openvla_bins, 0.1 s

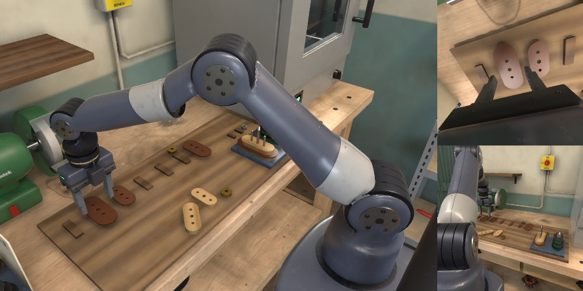R -289 129 851, 1 82 58, 64 -45 62, 62. Base. Camera 1536, 0 -82 -58

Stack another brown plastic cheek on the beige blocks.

128 128 128 128 128 128 144 128 128 128
